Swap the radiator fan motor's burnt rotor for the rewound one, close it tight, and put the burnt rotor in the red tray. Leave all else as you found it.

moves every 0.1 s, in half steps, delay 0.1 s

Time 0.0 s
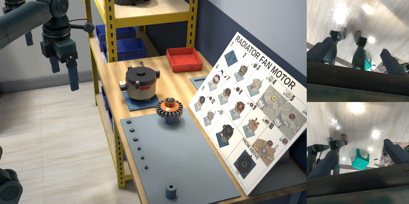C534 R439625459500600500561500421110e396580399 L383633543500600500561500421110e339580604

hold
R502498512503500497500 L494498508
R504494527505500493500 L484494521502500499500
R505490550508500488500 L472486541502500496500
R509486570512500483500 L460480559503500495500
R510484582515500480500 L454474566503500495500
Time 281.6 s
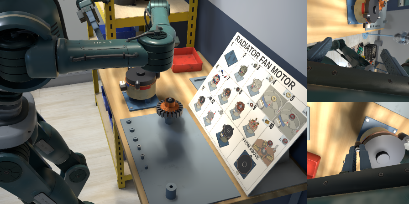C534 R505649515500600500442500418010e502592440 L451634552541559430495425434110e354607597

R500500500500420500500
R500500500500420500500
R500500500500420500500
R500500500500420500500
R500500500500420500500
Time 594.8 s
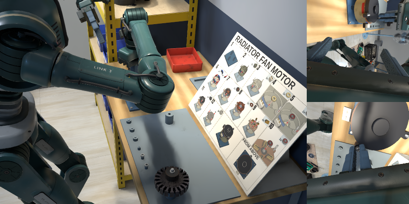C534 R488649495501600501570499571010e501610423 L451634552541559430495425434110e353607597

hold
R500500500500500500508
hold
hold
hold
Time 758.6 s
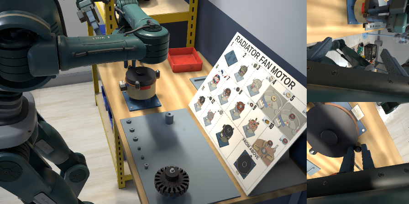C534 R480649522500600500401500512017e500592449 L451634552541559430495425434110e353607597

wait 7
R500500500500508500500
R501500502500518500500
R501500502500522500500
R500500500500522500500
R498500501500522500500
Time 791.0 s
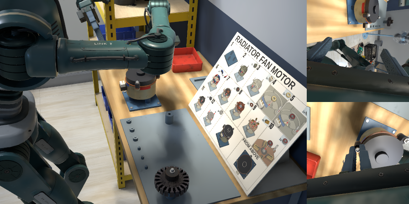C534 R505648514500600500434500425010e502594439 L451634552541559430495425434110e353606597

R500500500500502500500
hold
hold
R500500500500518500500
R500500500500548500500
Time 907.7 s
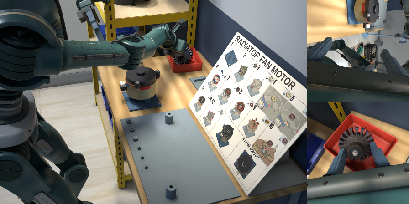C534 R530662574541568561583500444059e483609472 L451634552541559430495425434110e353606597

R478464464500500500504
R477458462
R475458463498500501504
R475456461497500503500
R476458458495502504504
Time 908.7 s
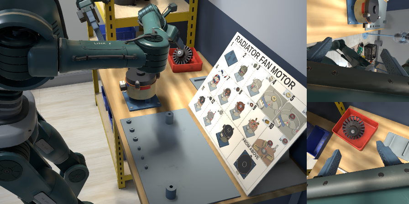C534 R519641552539574555582500443084e500598448 L451634552541559430495425434110e353606597

R480458457491504508505e510476474
R479458458491504508500
R476462458491502508504
R476462458489502506500
R477464459488502507505
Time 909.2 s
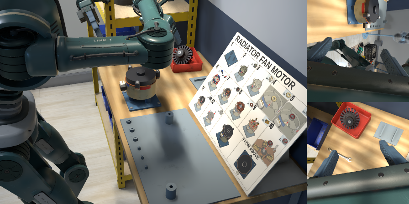C534 R513630540535581548580500441093e502590440 L451634552541559430495425434110e353606597

R480462457489504509500
R480466454491504508500
R481472451491504508500
R477474449491502508504
R476482445489504509500
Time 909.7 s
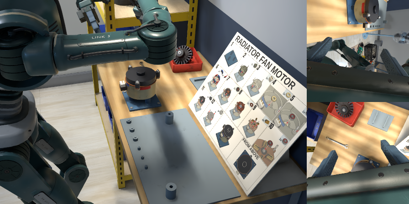C534 R507621528531587539579500438102e503583434 L451634552541559430495425434110e353606597

R476486442489504509500
R476490442489504509500
R475490441490504510500
R475490441492506509500
R475490441491506508504
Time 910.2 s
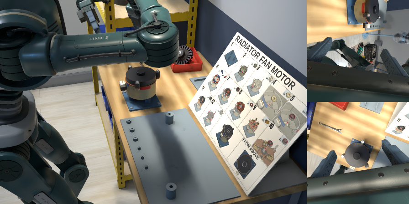C534 R501617512525592530576501435102e504580425 L451634552541559430495425434110e353606597

R475488441489504509500
R475486441489504509504
R478490438489504509500
R479492437489504509500
R479490437489506509500
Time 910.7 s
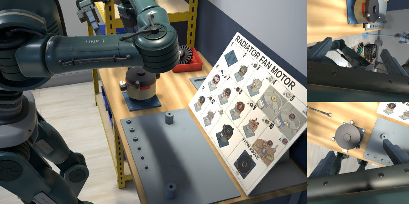C534 R494614496519596520573500432107e503578415 L451634552541559430495425434110e353606597

R479490440490506510500
R478492445492504509500
R479492452492502506503
R482494463492502506500
R488494473494502505500
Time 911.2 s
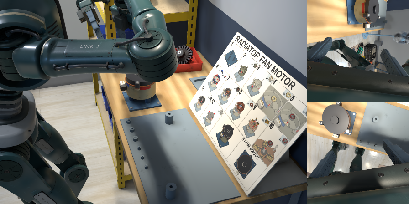C534 R488612481512598512571500429110e501577405 L451634552541559430495425434110e353606597

R493496482497502503500
R494496489498502501500
R496498495
hold
hold
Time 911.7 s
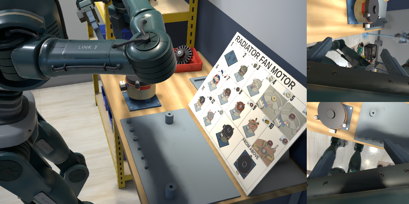C534 R487611477511599510570500428110e501576402 L451634552541559430495425434110e353606597

hold
hold
hold
hold
hold
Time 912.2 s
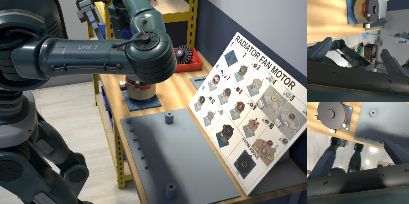C534 R487611477511599510570500428110e501576402 L451634552541559430495425434110e353606597

hold
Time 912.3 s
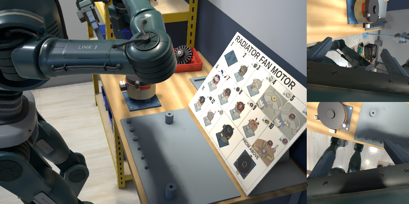C534 R487611477511599510570500428110e501576402 L451634552541559430495425434110e353606597

hold
hold
hold
hold
hold
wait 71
done
